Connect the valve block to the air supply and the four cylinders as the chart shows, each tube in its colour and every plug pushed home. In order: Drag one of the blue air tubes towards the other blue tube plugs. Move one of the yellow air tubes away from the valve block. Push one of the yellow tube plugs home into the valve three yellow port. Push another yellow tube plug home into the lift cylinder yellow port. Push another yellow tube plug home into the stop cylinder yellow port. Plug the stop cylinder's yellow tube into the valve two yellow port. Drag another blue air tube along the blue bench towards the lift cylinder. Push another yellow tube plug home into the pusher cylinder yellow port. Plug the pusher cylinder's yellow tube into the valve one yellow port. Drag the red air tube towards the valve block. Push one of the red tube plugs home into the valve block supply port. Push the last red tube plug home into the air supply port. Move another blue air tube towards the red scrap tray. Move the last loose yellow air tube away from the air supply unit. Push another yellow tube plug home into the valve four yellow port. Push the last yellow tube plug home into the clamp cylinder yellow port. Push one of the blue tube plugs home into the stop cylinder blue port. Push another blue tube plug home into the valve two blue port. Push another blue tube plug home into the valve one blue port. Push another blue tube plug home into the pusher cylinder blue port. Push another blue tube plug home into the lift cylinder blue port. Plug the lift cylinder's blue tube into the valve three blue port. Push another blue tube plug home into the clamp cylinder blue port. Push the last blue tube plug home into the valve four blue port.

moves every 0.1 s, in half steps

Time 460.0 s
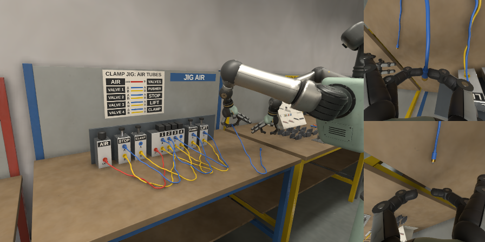C514 R651602593502597523403497523024t500478629i523602629m500520631r477602629e712501583 L583584565532592525405532503006t500515627i523397629m500491630r477396628e553501471

R453542490507526502500
R477538495505516503500 L504498499
R495530497503508501500
R504516499
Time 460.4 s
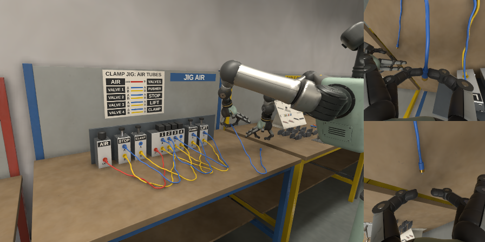C514 R642612591506596526408495539024t500478629i523602629m500520631r477602629e701508582 L582584564533591525406533502006t500515627i523397629m500491630r477396628e553501471

hold
hold
hold
hold
hold
